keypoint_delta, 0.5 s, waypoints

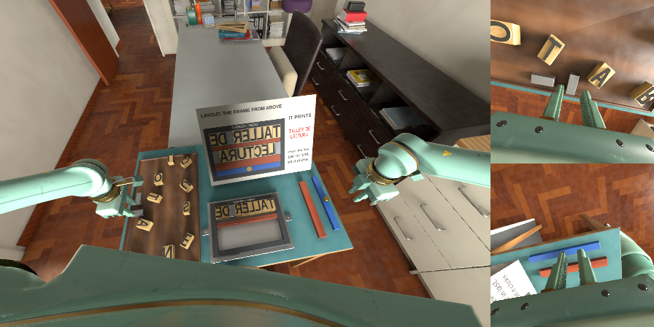R 345 524 241, 0 100 0, 17 0 -99, 18. L -386 590 222, 0 100 0, 17 0 -99, 29. Base. Camera 654, 0 83 56, 100 0 0

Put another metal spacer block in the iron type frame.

R500500501501499499501499499 L500538499501499500501499500 B500500500
